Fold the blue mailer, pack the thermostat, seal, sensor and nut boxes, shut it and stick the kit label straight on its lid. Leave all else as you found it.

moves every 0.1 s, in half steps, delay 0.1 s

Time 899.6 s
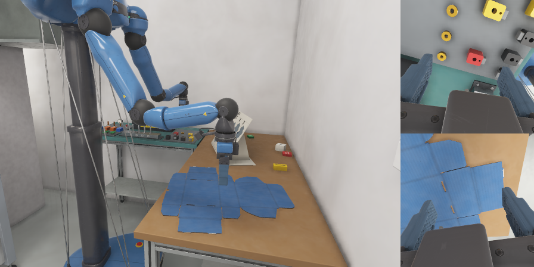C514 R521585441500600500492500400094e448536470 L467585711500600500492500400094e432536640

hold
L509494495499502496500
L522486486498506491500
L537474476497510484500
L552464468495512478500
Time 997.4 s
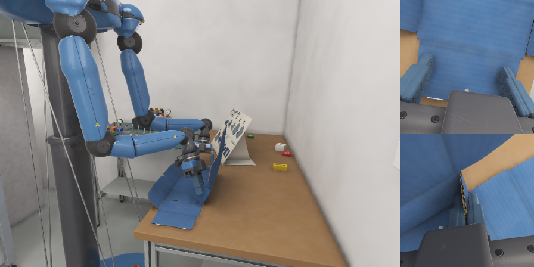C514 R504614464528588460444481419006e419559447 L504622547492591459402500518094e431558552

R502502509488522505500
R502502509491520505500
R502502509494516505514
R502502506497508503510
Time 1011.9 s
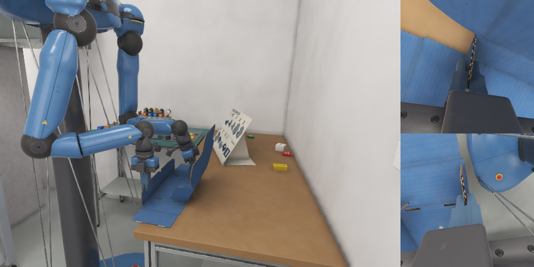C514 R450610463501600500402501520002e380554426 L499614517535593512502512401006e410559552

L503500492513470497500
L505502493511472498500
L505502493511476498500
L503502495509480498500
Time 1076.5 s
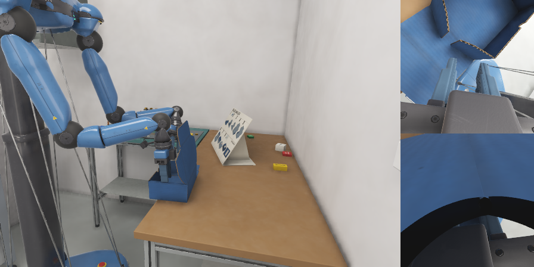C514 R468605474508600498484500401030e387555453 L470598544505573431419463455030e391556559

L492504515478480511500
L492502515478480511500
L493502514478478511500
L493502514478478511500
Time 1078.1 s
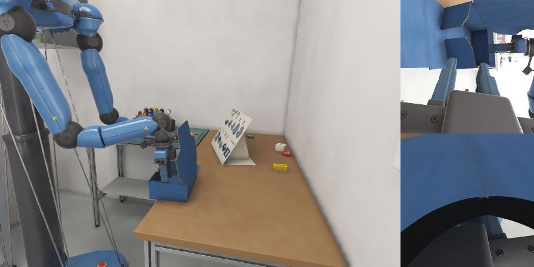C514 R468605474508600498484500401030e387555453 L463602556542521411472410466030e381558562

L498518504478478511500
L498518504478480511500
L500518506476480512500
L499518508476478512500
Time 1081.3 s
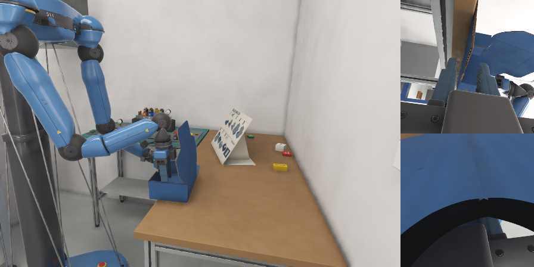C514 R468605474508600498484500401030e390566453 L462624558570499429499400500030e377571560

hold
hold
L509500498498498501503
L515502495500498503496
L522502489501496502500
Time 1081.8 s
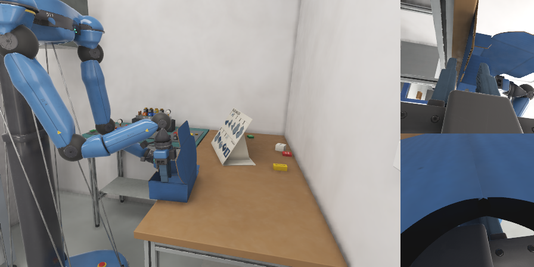C514 R468605474508600498484500401030e390566453 L463623558571499429499400500030e376571560

L527500485500496500494
L526502481500496500504
L524502479
L518502482
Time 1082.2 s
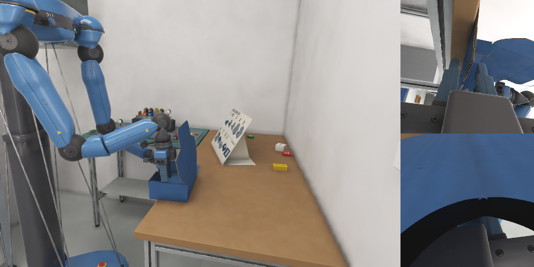C514 R468605474508600498484500401030e390566453 L468624555573500431500400500024e377571559

L512500487
hold
hold
L501500502498500501503
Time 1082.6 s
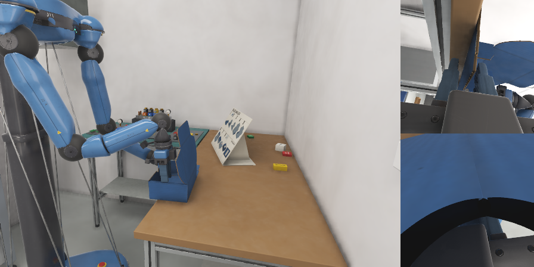C514 R469605474508600498484500401030e390566453 L471624552573500431500400500025e378571559

L503500500498500501475
hold
hold
hold
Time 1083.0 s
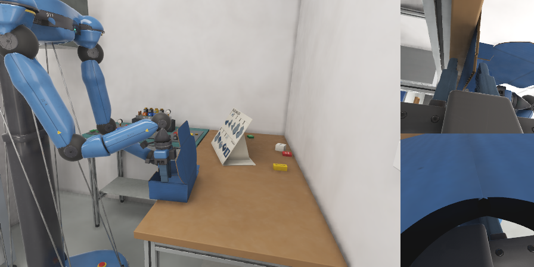C514 R469605474508600498484500401030e390566453 L471624552573500431500400501023e378571559

hold
L500502500
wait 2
R495488507502500499506
R490472516502498499500
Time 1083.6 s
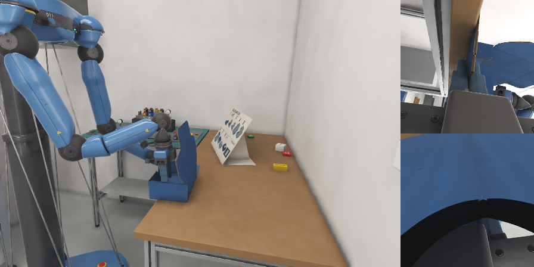C514 R469605474508600499484500401030e390566453 L471624552573500431500400501006e378571559

R492476528502486499500
R497488537502474499500
R500496540502468499500
R500496540500466497500
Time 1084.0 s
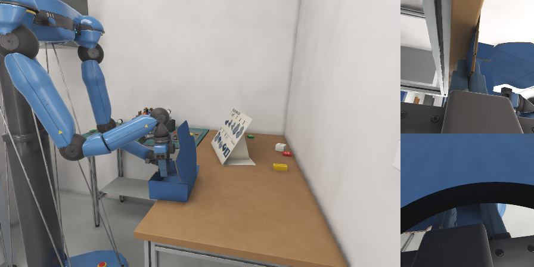C514 R467600480509600500494501400036e390566455 L471624552573500431500400501006e378571559

R500496540500466497500
R500496540502466499500
R501498538503466497500
R503500540503466497500
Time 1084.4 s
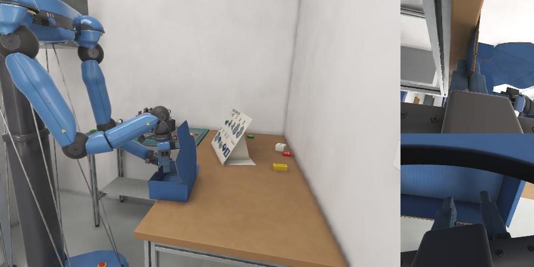C514 R467600489510599503520501402036e391566458 L471624552573500431500400501006e378571559

R503502543502466499500
R501502544502466499500
R503500543502468499500
R505500543503468497500
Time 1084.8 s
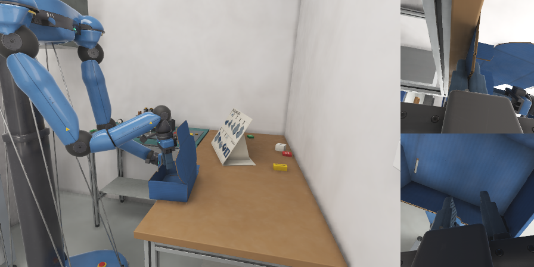C514 R467600498510599508546502411036e392564460 L471624552573500431500400501006e378571559

R507500542503466497500
R507500542500466497500
R508500543500466497500
R510500542503468497500
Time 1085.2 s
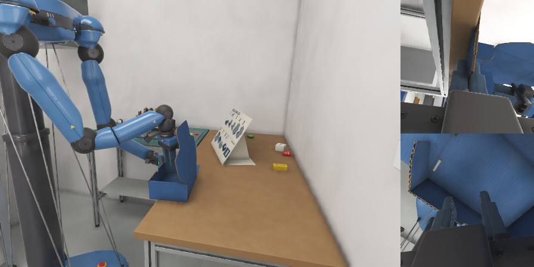C514 R469600508510599511567502426036e395562464 L471624552573500431500400501006e378571559

R507500542503468497500
R506498540502466499500
R507500539502466499500
R510500542503466497500
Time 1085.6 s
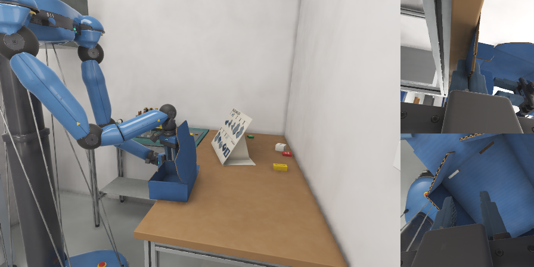C514 R470600517508599515584502445036e399559468 L471624552573500431500400501006e378571559

R511498543503468497500
R516496547500470497500
R525496563500472497500
R531494576502474499500
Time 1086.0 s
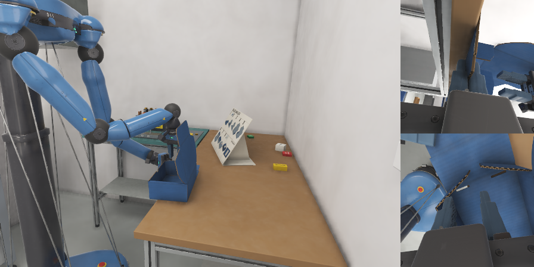C514 R473600527505598517595501468036e404555474 L471624552573500431500400501006e378571559

R529494567502480499500
R522496550502486499500
R511498525
R504498507
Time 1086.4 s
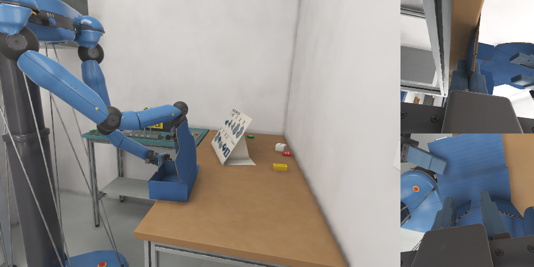C514 R479599541503598518599500483036e413544483 L471624552573499431500400501006e378571559

R500500500
hold
R500504500
R503516500
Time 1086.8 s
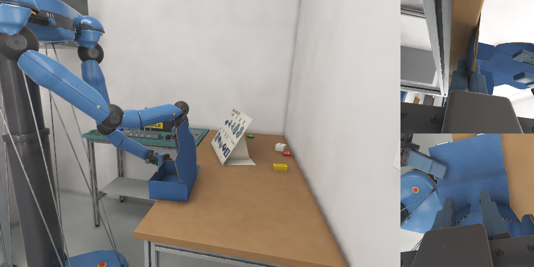C514 R480599542503598519599500484036e413543484 L471624552573500431500400501006e378571559

R504530499
R504548502500498500500
R503560503
R503564497
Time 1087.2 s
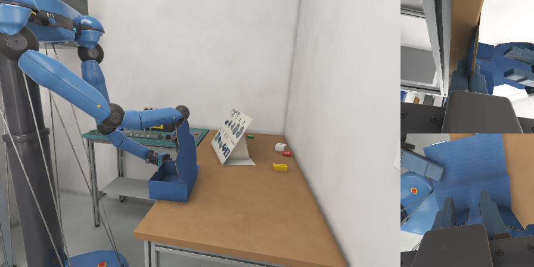C514 R480606542503598519599500484036e414542484 L471624552573500431500400501006e378571559

R505562490
R502550490
R500534494
R500518497
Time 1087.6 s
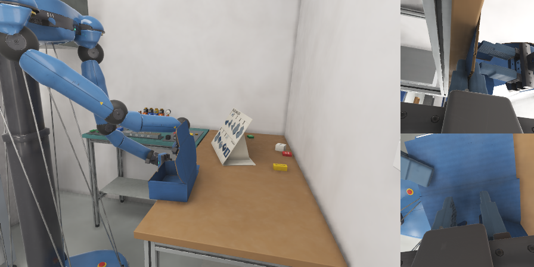C514 R481619541503598519599500485036e417539485 L471624552573500431500400501006e378571559

hold
R500500500
hold
hold
hold
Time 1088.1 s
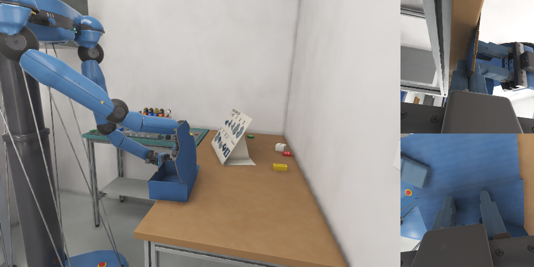C514 R481621540503598519599500485036e417538485 L471624552573500431500400501006e378571559

hold
R498498501
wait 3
R498500491
R497502481
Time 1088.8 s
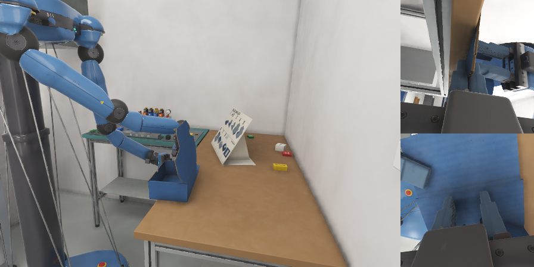C514 R481621541503598519599500485036e417538485 L471624552573500431500400501006e378571559

R496504471503500500500
R497502466
R494502463503500500500
R494500463504500499500
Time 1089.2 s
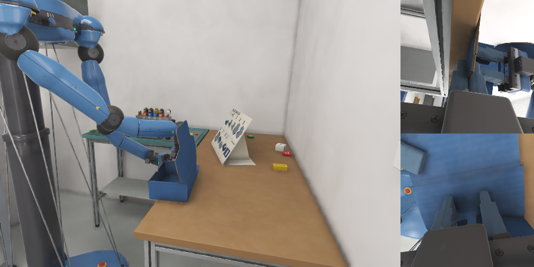C514 R480622535503598520599500485036e413545480 L471624552573500431500400501006e378571559

R494500463
R494502463503500500500
R494502471503500500500
R496502480503500500500
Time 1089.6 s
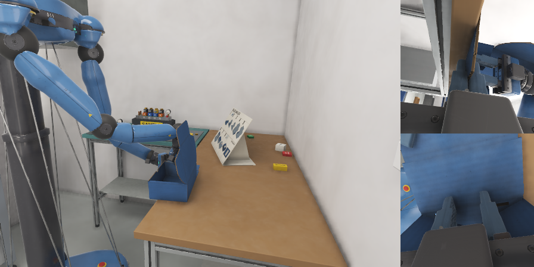C514 R479622527504597523599500485036e409552473 L471624552573500431500400501006e378571559

R497506487
R499510493
R500510497
R500512497
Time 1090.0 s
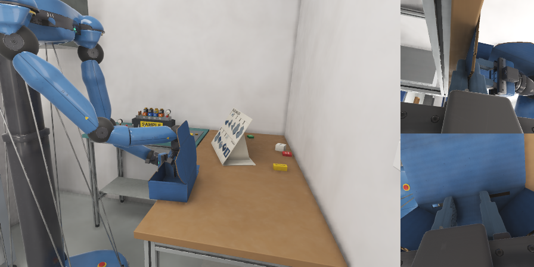C514 R478623524504597524599500485035e407554471 L471624552573500431500400501006e378571559

R500514497
hold
hold
L500498500507500499500
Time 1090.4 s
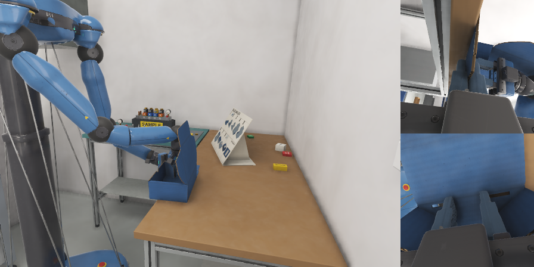C514 R478623524504597524599500485036e407554471 L471624552573500431500400501006e378571559

L500494500514500498500
L500486500519500497500
L499482498522500495500
L499478496524500495500
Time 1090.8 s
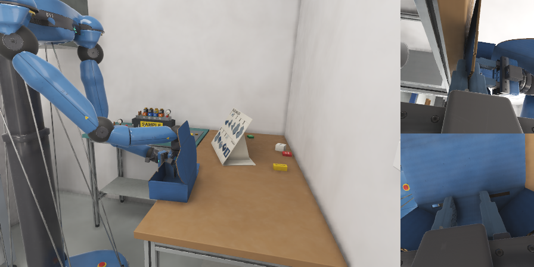C514 R478623524504597524599500485036e407554471 L471622552573506432498401489006e375572556

L500476494526502496500
L499476493526502496500
L499476493527500495500
L499478490527500495500
